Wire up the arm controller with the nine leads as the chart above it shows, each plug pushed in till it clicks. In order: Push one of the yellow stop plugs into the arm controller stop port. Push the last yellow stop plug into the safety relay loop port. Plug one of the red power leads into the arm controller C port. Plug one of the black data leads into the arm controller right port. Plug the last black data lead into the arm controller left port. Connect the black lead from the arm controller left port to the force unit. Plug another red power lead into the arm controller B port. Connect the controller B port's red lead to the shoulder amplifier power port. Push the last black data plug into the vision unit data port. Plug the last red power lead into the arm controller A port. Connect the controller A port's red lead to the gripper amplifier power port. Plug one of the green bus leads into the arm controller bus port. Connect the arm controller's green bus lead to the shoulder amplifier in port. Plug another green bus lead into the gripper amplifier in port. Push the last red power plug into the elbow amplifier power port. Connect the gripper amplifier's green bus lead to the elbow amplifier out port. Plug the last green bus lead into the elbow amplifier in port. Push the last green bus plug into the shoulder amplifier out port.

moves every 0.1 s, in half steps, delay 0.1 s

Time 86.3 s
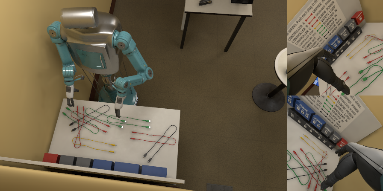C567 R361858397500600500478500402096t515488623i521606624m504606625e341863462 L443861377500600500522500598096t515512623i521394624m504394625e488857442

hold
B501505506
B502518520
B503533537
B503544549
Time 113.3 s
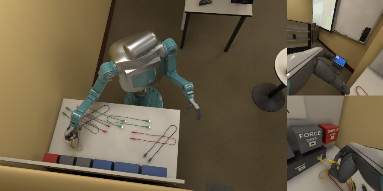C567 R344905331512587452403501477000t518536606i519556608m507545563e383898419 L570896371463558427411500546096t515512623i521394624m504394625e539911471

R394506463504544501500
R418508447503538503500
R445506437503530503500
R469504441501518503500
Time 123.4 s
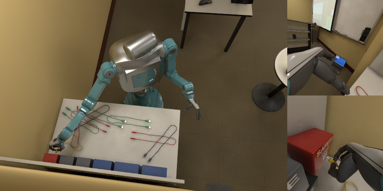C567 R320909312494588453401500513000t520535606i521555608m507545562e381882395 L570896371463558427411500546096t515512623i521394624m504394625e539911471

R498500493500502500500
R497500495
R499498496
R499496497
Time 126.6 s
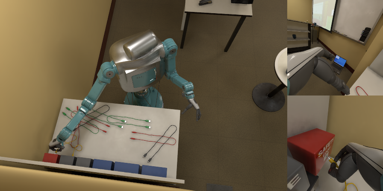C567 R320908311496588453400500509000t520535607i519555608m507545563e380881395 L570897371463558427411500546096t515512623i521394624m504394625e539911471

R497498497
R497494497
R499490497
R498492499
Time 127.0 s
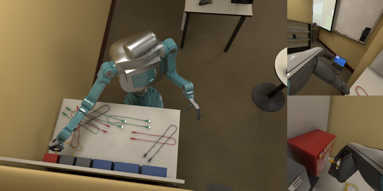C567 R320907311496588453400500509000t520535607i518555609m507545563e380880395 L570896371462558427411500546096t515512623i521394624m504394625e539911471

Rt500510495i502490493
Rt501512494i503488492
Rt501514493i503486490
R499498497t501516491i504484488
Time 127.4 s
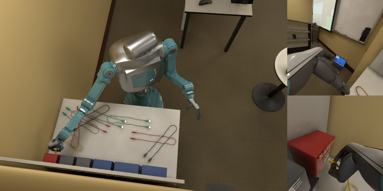C567 R319907311496588453400500509000t519535607i519555609m507545563e380880395 L570896371462558427411500546096t515512623i521394624m504394625e539911471

R497494497t501518489i504482486
R497488495t502519488
R499488491
R500492487
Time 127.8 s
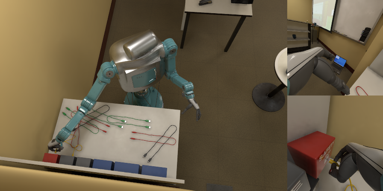C567 R319906310496589454400500509000t518536607i519555609m507545563e380879394 L570896371463558427411500546096t515512623i521394624m504394625e539911471

R501494485
R499494485
R501494484
R500494481i505481485
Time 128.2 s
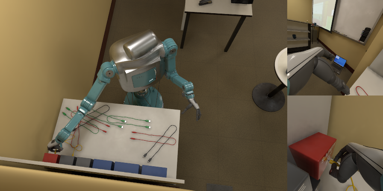C567 R319905309496589454400500510000t517536606i519556609m507545563e380878392 L570896371462558427411500546096t515512623i521394624m504394625e539911471

R501496479
R501496479
R503496484
Rt503519488i504481486
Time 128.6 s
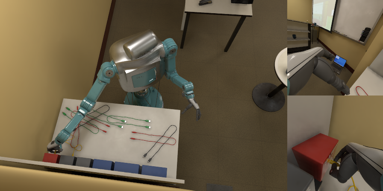C567 R319905307496589454400500510000t517536606i518556609m507545563e380876390 L570896371462558427411500546096t515512623i521394624m504394625e539911471

R501500492
R498502499
R497502501
R499502504
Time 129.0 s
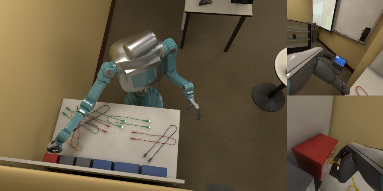C567 R319905307496588453400500510000t517536606i519556609m507545563e380876391 L570897371463558427411500546096t515512623i521394624m504394625e539911471

R501502504
hold
hold
R500500500
hold
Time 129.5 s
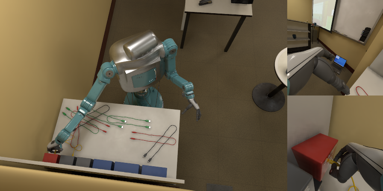C567 R319905307496588453400500509000t517536607i519556609m507545563e380877391 L570897371463558427411500546096t515512623i521394624m504394625e539911471

hold
hold
R500500500
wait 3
Ri504482486
R499500502t501509495i501490494
R499502504t500499500i500499500
Ri500501500
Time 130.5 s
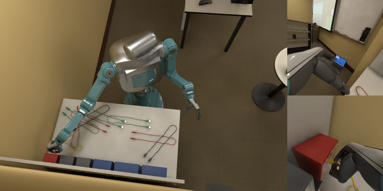C567 R319905308496588453400500509000t517535607i518556609m507545563e380877392 L570897371462558427411500546096t515512623i521394624m504394625e539911471

Rt500498500i500502500
Rt500498500i500503500
Rt499497500i500504500
Rt499491500i499510499m500499505
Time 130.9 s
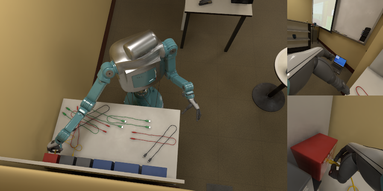C567 R319905308496588453400500509005t517532607i518559609m507545563e380877392 L570897371462558427411500546096t515512623i521394624m504394625e539911471

Rt499491500m500498507
Ri499506499m500498507
Rt501500500m500500506
Rt501503500m500500505
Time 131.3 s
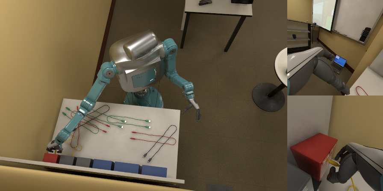C567 R319905308496588453400500509016t516524607i517567608m507543570e380877392 L570897371462558427411500546096t515512623i521394624m504394625e539911471

R499500497
hold
hold
R502492513
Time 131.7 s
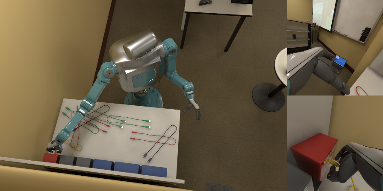C567 R319906308496588453400500509013t517527607i517567608m507543574e380877391 L570897371463558427411500546096t515512623i521394624m504394625e539911471

R506484540
R506478557502488501500
R504472563506470500500
R502474562509456499500
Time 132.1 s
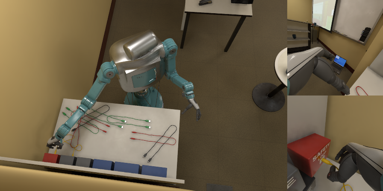C567 R320901318500589455400500500013t517527607i517567608m507543574e377884401 L570897371462558427411500546096t515512623i521394624m504394625e539911471

R502478558510450501500
R501484555510448501500
R501490553510448501500
R502496551509446503500
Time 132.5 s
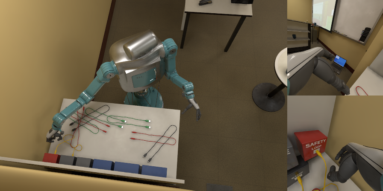C567 R321898330515592464407500463013t517527607i517567608m507543574e372886413 L570896371462558427411500546096t515512623i521394624m504394625e539911471

R502502551509446505500
R500506551508448507500
R500510551508448507500
R503516554508448507500
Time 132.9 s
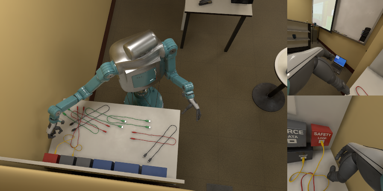C567 R321899342522595477429499430013t517527607i517567608m507543574e367886421 L570897371462558427411500546096t515512623i521394624m504394625e539911471

R506518557506448506500
R515524568506448506500
R528530581506448506500
R544534590503450503500
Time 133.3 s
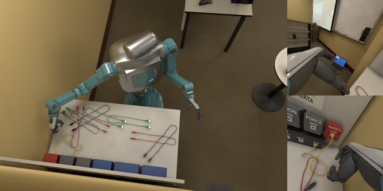C567 R325904357523597490460500408013t517527607i517567608m507543574e367887431 L570897371462558427411500546096t515512623i521394624m504394625e539911471

R555536594502454501500
R555532582501454496500
R545526561501450492500
R534520543502448488500
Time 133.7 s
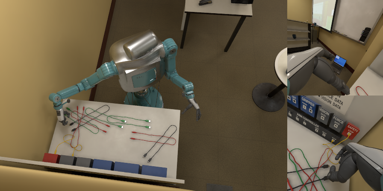C567 R336910374526596498495500400013t517527607i517567608m507543574e370892442 L570896371462558427411500546096t515512623i521394624m504394625e539911471

R526516530502448488500e472472514
R521512524504446489500e461456515
R520512523504448489500e459450509
R518512521504448489500e461448502
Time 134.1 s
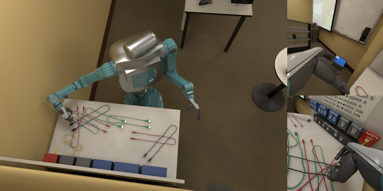C567 R341913381532594512533500406013t517527607i517567608m507543574e363884445 L570896371462558427411500546096t515512623i521394624m504394625e539911471

R519514519505448491500e462448494
R517514518505448491500e465448484
R517514518507448492500e470450475
R517514518507448492500e474452470
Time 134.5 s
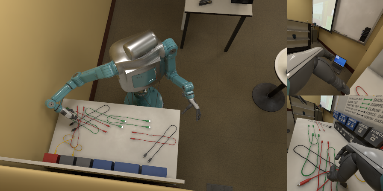C567 R345916386531591528567500426013t517527607i517567608m507543574e356873442 L570896371462558427411500546096t515512623i521394624m504394625e539911471

R518516521509448492500e478456465
R516518520508448494500e483458463
R516518520508448494500e487462458
R516522520510450495500e491464457
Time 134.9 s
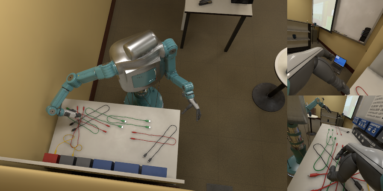C567 R348920391521588544590500457013t517527607i517567608m507543574e352864434 L570896371463558427411500546096t515512623i521394624m504394625e539911471

R515524520509450497500e495468458
R511524518509452499500e498474457
R509524516509456499500e503480461
R508526515507466498500e503484465
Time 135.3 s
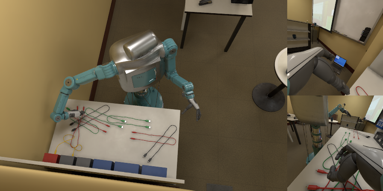C567 R350925395505584554600500491013t517527607i517567608m507543574e351858425 L570896371463558427411500546096t515512623i521394624m504394625e539911471

R504526514504478499500e503492478
R501520511502488501500
hold
hold
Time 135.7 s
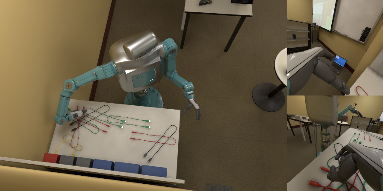C567 R350929398499583556600500502013t517527607i517567608m507543574e352858422 L570897371462558427411500546096t515512623i521394624m504394625e539911471

R499502502t500499500i500499500
R502514513498502499500t500500499i500498499
R502528526498504499500t500505498i501494498m500500499
R501536534500506500500t500501499i500498499m500501500
